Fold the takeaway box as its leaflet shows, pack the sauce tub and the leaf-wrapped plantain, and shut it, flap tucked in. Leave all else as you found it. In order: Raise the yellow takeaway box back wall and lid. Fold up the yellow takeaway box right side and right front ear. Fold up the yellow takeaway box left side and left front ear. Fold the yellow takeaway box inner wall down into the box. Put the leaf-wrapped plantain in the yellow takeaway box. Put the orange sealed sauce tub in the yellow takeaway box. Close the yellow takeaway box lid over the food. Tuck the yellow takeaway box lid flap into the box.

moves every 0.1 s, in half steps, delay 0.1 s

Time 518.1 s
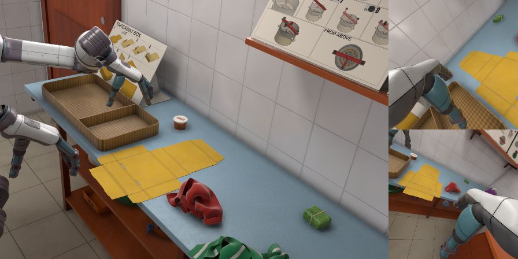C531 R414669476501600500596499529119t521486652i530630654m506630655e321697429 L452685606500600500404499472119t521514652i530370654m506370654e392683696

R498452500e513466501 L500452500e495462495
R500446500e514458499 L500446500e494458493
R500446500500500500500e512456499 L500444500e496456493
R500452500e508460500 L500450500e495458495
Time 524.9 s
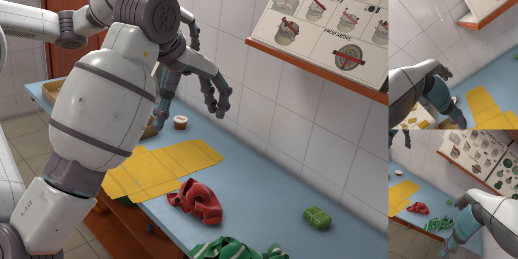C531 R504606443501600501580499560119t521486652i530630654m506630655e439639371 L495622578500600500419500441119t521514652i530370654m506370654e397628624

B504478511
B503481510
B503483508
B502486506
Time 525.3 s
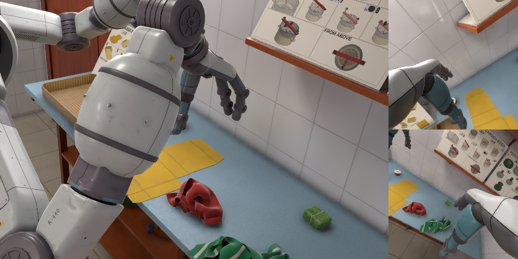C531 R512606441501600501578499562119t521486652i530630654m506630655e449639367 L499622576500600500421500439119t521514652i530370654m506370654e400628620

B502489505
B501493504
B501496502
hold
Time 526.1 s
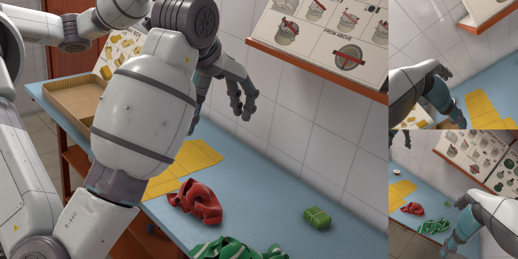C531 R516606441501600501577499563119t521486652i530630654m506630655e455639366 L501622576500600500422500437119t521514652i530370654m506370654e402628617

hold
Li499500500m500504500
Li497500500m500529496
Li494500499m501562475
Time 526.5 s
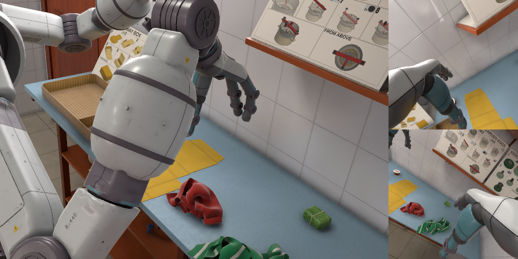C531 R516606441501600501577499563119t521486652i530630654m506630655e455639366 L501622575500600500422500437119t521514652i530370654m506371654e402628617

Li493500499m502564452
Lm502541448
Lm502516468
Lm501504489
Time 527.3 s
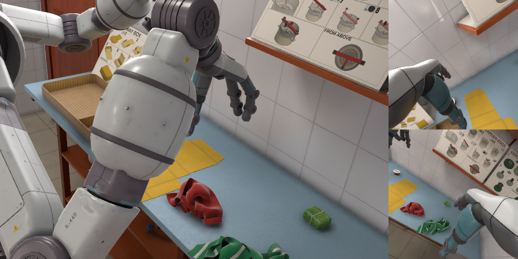C531 R516606441501600501577499563119t521486652i530630654m506630655e455639366 L501622575500600500422500437085t521514652i522371653m508446594e402628617

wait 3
Ri499500500m500498500
Ri497500500m500476498
Ri494500500m501446482
Ri493500499m502433454
Rm502452448
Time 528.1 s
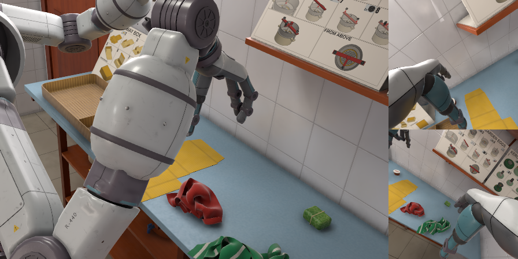C531 R516606441501600501577499563109t521486652i527630653m506603651e455639366 L501622575500600500422500437085t521514652i522371653m508446593e402628617

Rm502479463
hold
Rm500498492
Rm500500494
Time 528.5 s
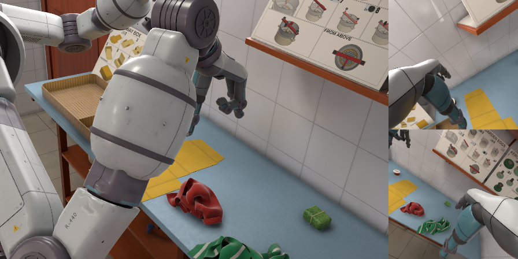C531 R516606441501600501577499563084t521486652i522626654m508555599e455639366 L501622575500600500422500437085t521514652i522371653m508446593e402628617

hold
hold
hold
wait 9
Re506508509
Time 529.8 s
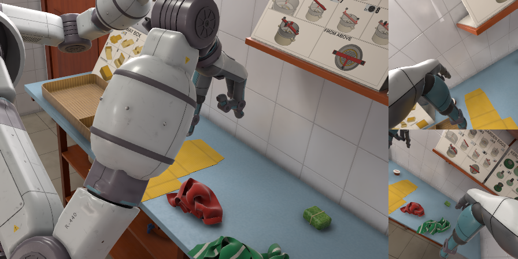C531 R516606441501600501577499563084t521486652i522625654m508555593e455639366 L501622575500600500422500437085t521514652i522371653m508446593e402628617

Re512516518
Re515520523
Re515518523
R499500504t500501500i499498500e515516523 L498502500t500499500i499508502
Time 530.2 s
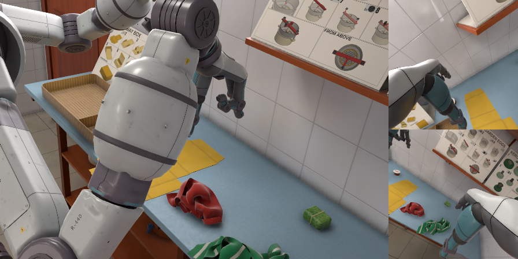C531 R516606441501600501577499563084t521486652i522625654m508555593e457642368 L501622575500600500422500437085t521514652i522371653m508446593e402628617

R493506526t500504501i499495500e512508516 L485520497498502498500t500495501i500512502e476498520
R487516552t500508501i500493500e510496508 L470544494493502497500t500492501i500514501e452496543
R479526580498500502500t500510501i500494499e510488500 L456566495489502494500t500490501i500512500e430492562
R477534599498500502500t500511500i500494498e514480499 L446580495487504495500t500490500i500510500e419506561
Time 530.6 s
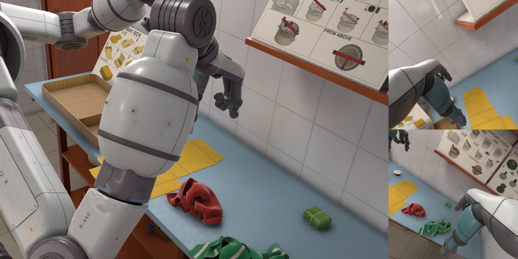C531 R515608447500600501577499563073t522492653i521616656m508555593e459643372 L497627574501600497422499438072t522507653i522385654m508446593e397628621

R478540605498500500500t500510500i500494499e518474498 L443582494487504495500t500490500i500506500e418534545
R480546605498500500500t500510500e520468500 L445582490487506495500t500490500i500505500e424558525
R481550602t500506500i500495500 L448580489487504495500t500494500e425566514
R483550600500500502500t500505500i500496500 L453574490487504495500t500494500e425560512
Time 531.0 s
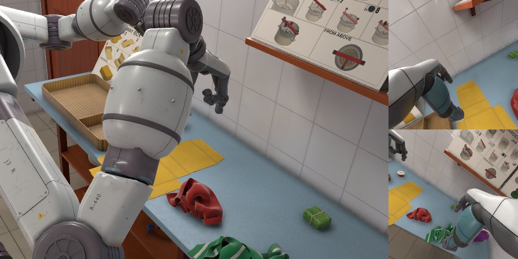C531 R510617468499600498578502563057t522505653i522610655m508555593e463637371 L486644572505599489420498441055t522495653i522393654m508446593e382633630

R483552602t500502500 L453572492489504494500t500497500i500503500
R483554602t500509500i500491500m500499498 L455570491489504496500t500497500i500500501
R487548589502500500500t500502500i500499500m500499500 L462556494491504496500
R491540572 L471544496491502498500i500499500
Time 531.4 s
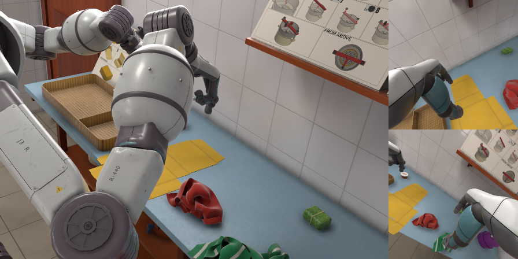C531 R506628490498600496578504563045t522512653i522602655m508554592e472620371 L477659570509598481418496443050t522491653i521394655m508446593e364647632

R493536561502500502500i500504500m500500501e533494532 L474538495493502497500
R494540565e536552562 L474536493493502497500
R494546577502500502500 L472540494493502497500e451540492
R494552585500502500500 L471540496493502497500
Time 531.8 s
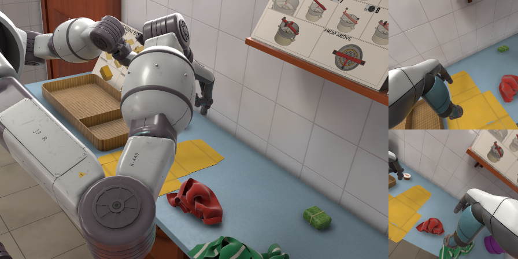C531 R505635501497600497578505563049t522510653i521605655m508554593e478621378 L472665569510597477417495444050t522490653i522394655m508446593e358651632

R493560592498502500500 L468544495491502496500
R494562595 L467540497493502495500
R496564595498502500500 L466542495493504495500
R498566595 L466540493493504495500
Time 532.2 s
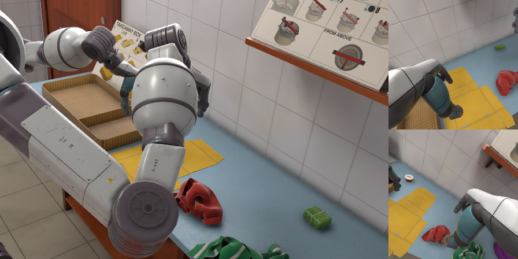C531 R504649522495600496579506562050t522510653i522605655m508554593e486642404 L465675568512595472416495446050t522490653i522394655m508446593e344659631

R498568593500502500500 L468540493491502498500
R498570593500502500500 L468538495491502498500
R500572592500502500500 L470538494491502496500
R500574592498502500500 L468540495493502495500
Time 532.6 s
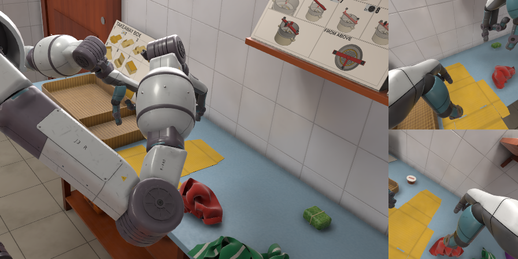C531 R503661539494600495579508560050t522510653i522605655m508554593e486651418 L459681566514593467415494448050t522490653i522394655m508446593e335661630

R501574590 L468540495493502495500
R501572588500502500500 L471538496493502497500e447502499
R502576585 L472538496493502497500e449500499
R502578584500504500500 L472540494493502497500e450502497
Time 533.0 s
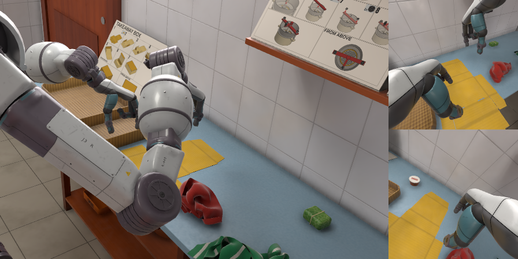C531 R503676557493600494580509559050t522510653i522605655m508554593e485660435 L453689565516591462414494449050t522490653i522394655m508446593e324664629

R504582583 L472546494493504497500
R503584579 L474546495493502495500
R504586575502502500500e468540560 L477550497493502495500
R503592563e464540551 L479556496
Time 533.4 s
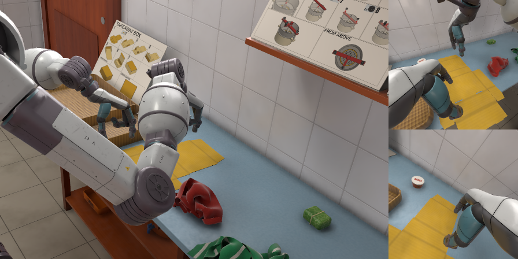C531 R504692574492599493581510558050t522510653i522605655m508554593e481667450 L448698564517589458413494451050t522490653i522394655m508446593e314664628

R503594542500502500500e468534530 L485566497498502498500
R505588521 L493570497
R503582505 L498572498498500500500
R503570497 L500564500
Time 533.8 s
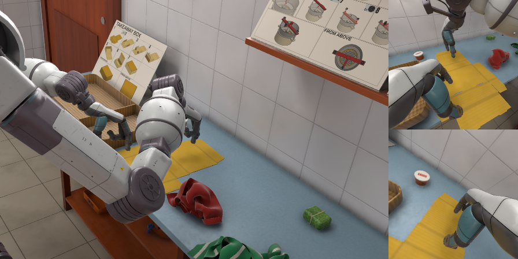C531 R504710582491599493581512557050t522510653i522605655m508554593e475673458 L445712563517588456413493452050t522490653i522394655m508446593e308667625

R503550495 L500550500
R501536496 L500534500
R500522498 L498522502
R502516498 L500514500
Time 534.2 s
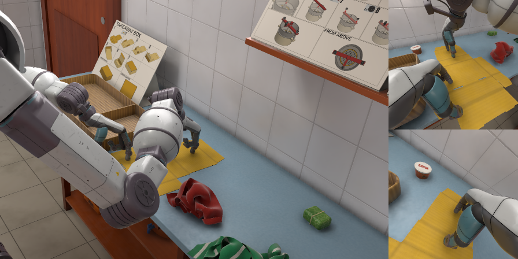C531 R504719582492599494582510557049t522510653i521605654m508554593e471677457 L445721563517588456413493452050t522490653i522394655m508446593e306670622

R500516498 L500512500
Ri500502500
Li499500500
hold
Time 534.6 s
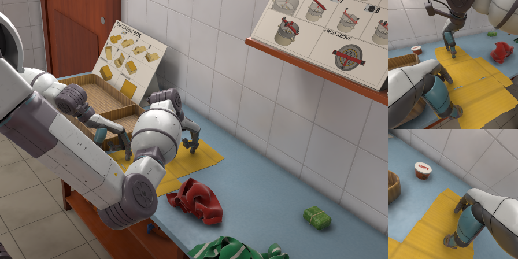C531 R504719582493600495582508557049t522510653i521605654m508554593e471677456 L445721563519588457413495452050t522490653i522394654m508446593e305671621

Ri501502501
R507510503i501503501 L505506503i498499500
R512506510497498505500 L512504508499498504500e514496507
R523506520497496505500 L524502515499496504500e522498507
R531506530497494503500i501506500 L534504523498494502500
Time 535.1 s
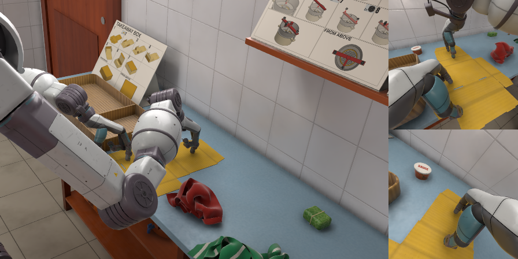C531 R505719583493600495582508557048t522510653i521603655m508554593e471677457 L446721563519588457413495451049t522490653i522396654m508446593e306671621

R534506536497494503500i501506500 L538504526498494502500i499497500
R534508534498494502500 L536504525498494502500
R533508532498494502500i500506500e514484534 L536504525498494502500i499496500
R533508532e513482532 L536504525498494502500i499495500
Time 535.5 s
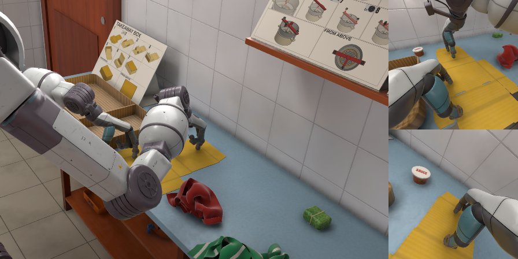C531 R511719590493600494579509561049t522510653i522604655m508554593e474674465 L453721568520588457415494448048t522490653i521397655m508446593e312672621

R530508526498496502500 L531504520
R520508518i500506499 L524504515500496502500i499494500
R512508508i500504499 L512504508i500496500
R505508503
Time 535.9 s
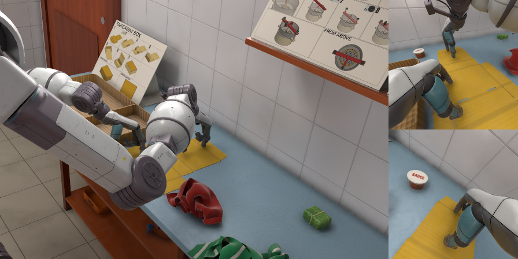C531 R516719595492600494577510563050t522510653i522607655m508554593e475672469 L458721571521588458416494445050t522490653i521394655m508446593e315673621

hold
L503504503
hold
Lt500503500i500495499
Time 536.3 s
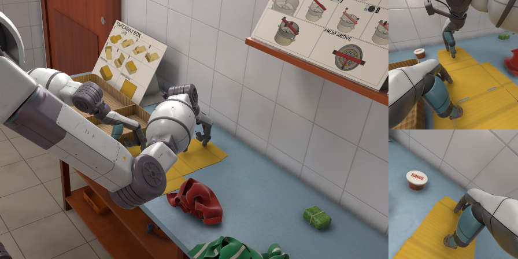C531 R516719595492600494577510563050t522510653i522607654m508554593e475672470 L458721571521588458417494445050t522490653i521393655m508446593e315673621

R502508500498498500500t500496500i499507500 Lt500506500i500490499
Rt500492500i499511500 L503504503t500509500i500486499
R504508501500500500500t500490500i500515499 L505504503500498500500t500508500i500487499
R507508503500500500500i500513499 L505504505
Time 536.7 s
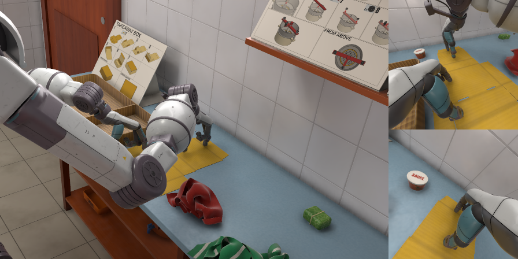C531 R516719595493600494577509563056t522507653i521612654m508554593e475672470 L459721572521588458417494445060t522495653i522384654m508446593e315673621

R508508508502498498500 L510504506502498498500
R511508512 L512502510503498497500i499501500
R512506516502496500500i501500500 L514502509502498498500i500504501
R514504517500496500500i501498500 L515502511500496498500i500506501
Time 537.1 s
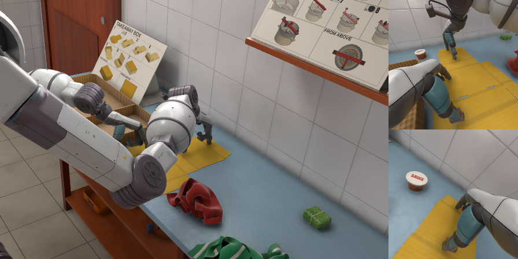C531 R517720597495600495576507564069t522499653i521624654m508554593e475672470 L460721573523588459417496444069t522501653i521377653m508446593e316673620

R514504517i501496501 L517502513i500505501
R512504518498498500500i501496501 L515502511500496500500i500504500
R509504514i501497501 L512502510i500502500
R506506509498498502500i501498500 L508502507
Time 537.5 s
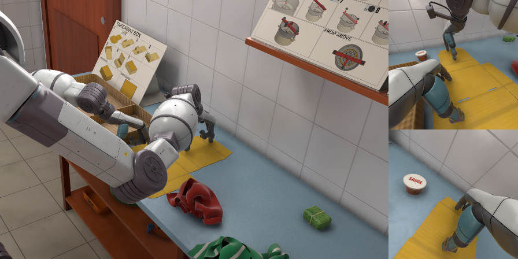C531 R520719601496600495575506566067t522499653i521619654m508554593e475670475 L464721576525588460419497442065t522501653i522384655m508446593e318674619

R503506503i501498500
hold
R500506500i500499500 Li499499500
Li499498500
Rt500502500i500497500 Lt500499500i499501500
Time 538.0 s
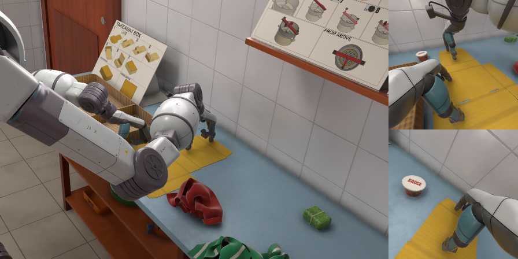C531 R521719602496600496575506566066t522499653i521618654m508554593e475670475 L464721576525588460419497442065t522501653i522384655m508446593e318674619

R500500500t500505500i500494500 L500496502t500495500i500505500e503494505
R500492500t500508500i501491500 L500488500t500492500i500509500e504492507
R500486500t500510500i501489501 L500484500t500489500i500511499e504494507
R502484502500500500500t500510498i500489496 L497486497t500490498i500511493e501496504
R504492507t501510491i501489490 L493494495t500489491i501510488e494498501
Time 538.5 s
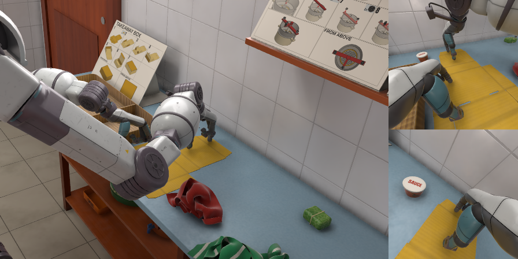C531 R521718602495600495575507566052t522508653i522607654m508554593e476669476 L464719576525588460419497442050t522491653i521395654m508446593e319673621

R508498517500502500500t502511484i502490485 L488500490500500498500t502489484i503509484e485502497
R510506527500504500500t502510482i502493487 L481510488499500496500t502491483i501503492e476506493
R514512534500506500500t501505490i501497492 L478516484497500495500t501496490i501503493e472508492
R516510537500506500500t500502495i500500499 L478514484497500495500t500497495i500500499
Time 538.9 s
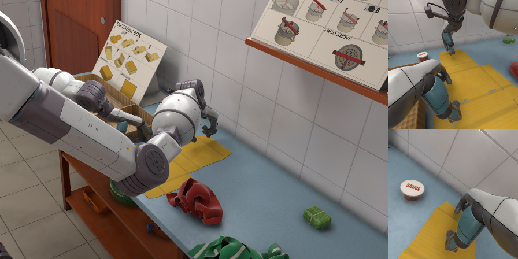C531 R522718605495600495575507565032t524522638i524594640m508554593e476668479 L462719575526588460419498442032t524478638i524406639m508446593e316674620

R516512537500506500500t500501499i501499498 L476514483497500495500i501503497
R516512535500506500500t501501499 L476516483t501499498
R515512533 L481516486499500496500t501500499
R516512527502502498500t500500499 L486518491i500500499
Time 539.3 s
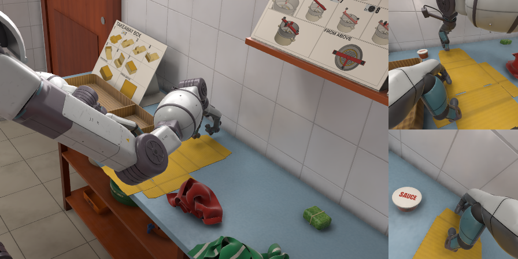C531 R526720614494600495578508562028t525524634i525592636m508554593e474666491 L457722571529586459419500441028t524475633i525408636m508446593e309675617

R514514519502502498500 L491522496
R513514514 L498522498
R512516510 L500524498
R512514508 L500522498
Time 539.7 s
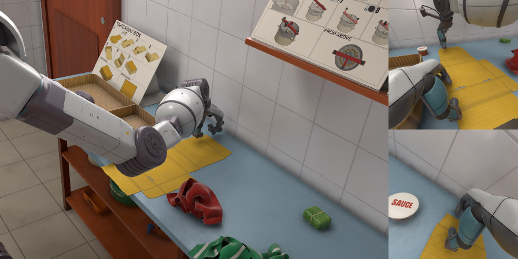C531 R529722617494600496579507561028t524524633i525592635m508554593e473664495 L456726570530586459419500442028t525475633i525408635m508446593e308677616

R507508505 L500518500
R502506502 L500520500t499500501
hold
Lt498500502i499500502
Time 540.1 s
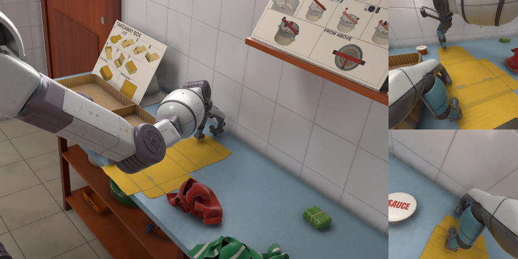C531 R530724618495600496579507561028t524524633i525592635m508554593e473664496 L456727570530586458419501442028t526475632i525408634m508446593e308677615

hold
Lt497500502
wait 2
R505500503 Lt496500501
hold
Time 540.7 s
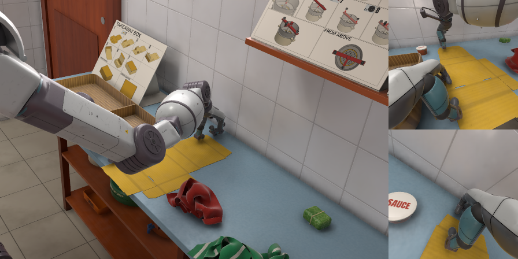C531 R530724618495600496579507561028t524524633i525592635m508554593e473664496 L456727570530586458419500442028t525475633i525408635m508446593e308677616

hold
hold
R502504502 Lt496501501
R500508500 Li499499502
R495512497 Lt495501501
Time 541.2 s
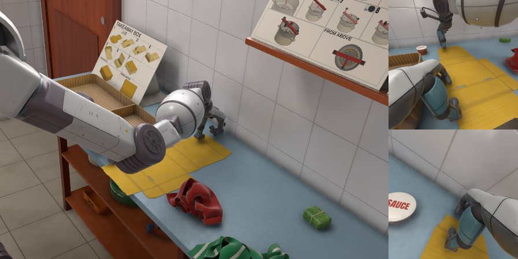C531 R530725618495600496579507561028t524524633i525592635m508554593e473664496 L456727570530586458419500442028t525475633i525409635m508446593e308677616

R493510495 L498520498500500500500
R488508490
R483508487i499499500
R485508487 Li499499502
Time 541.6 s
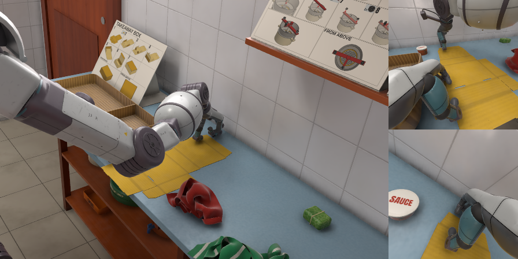C531 R528725617495600496579506561028t524524633i525592635m508554593e472666495 L456726570530586458419501442028t525475633i525409635m508446593e308677615

R492508492
R497508495e505496495 Lt495501501
Re503496497
Ri500496500
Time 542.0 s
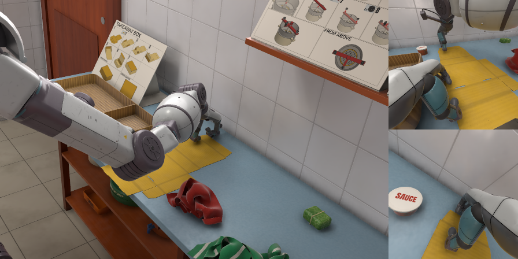C531 R526725616495600497579506561029t524524633i524594635m508554593e472667492 L456726570531586458419501441028t525475633i525409635m508446593e308677615

Lt494500501i499498502
Ri500495500
R499506496
R499500496
R497494497i501494499
R497484497i501493499
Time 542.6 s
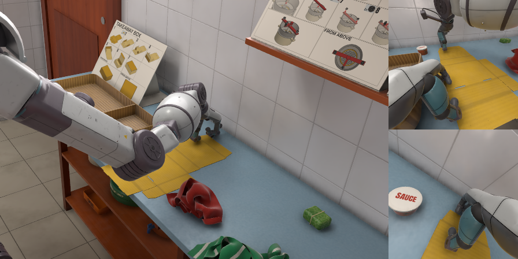C531 R526724615495600496579506561030t524524633i524595636m508554593e473666491 L456726570531586458419500441028t524475633i525409635m508446593e308677615

R495478497i501492498
R490478494i501491498
R488484492503500495500
R486494491509500486500i502490497
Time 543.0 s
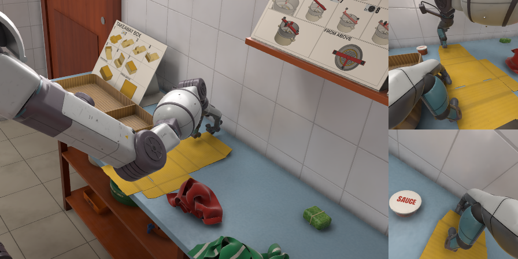C531 R526720615495600497579506561030t524524633i524595636m508554593e474666491 L456726570530586458419500441028t524475633i525409635m508446593e308677615

R486500491516500478500i502489497 Li499497502
R486504491519500475500i501493497
R491502496521500475500i499503501 L500522500t494501501
R493506495521500473500i499506502
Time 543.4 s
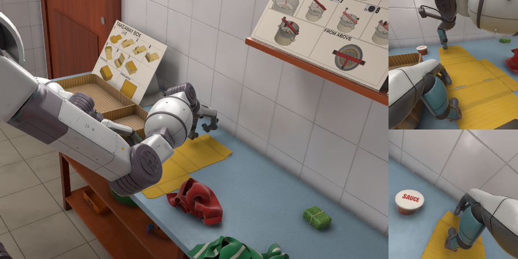C531 R524719613510599508579487560025t524524633i526585633m508554593e472671482 L456726570531586458419500441027t524475633i524408635m508446593e308677615

R503502503i499506502
R519498514495500505500e515480521 Li499497501
R532494524482500522500e531452557
R530502524478500529500
